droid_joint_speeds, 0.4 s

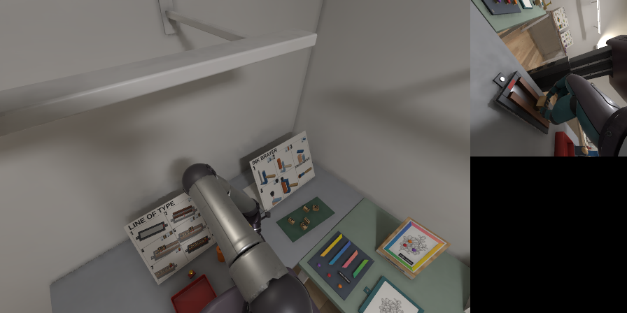R joints -6 87 -33 93 -146 -72 -66, 259 -103 59, -29 42 -86, -95 -20 23, 12, tips 15 28 124, 15 66 125, 7 45 63, -10 42 56, -22 42 51. Torso joints 879. Base. Camera 17 117 970, 65 -32 -69, -44 -90 0

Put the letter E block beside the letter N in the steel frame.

[-0.10, 0.08, -0.07, -0.02, 0.11, -0.04, -0.04, 1.00, 0.000, 0.000, 0.000, 0.000, 0.000, 0.000, 0.000, 0.000, 0.000, 0.000, 0.000, 0.000, 0.000, 0.000, 0.000, -0.016, 0.000, 0.000, 0.000]
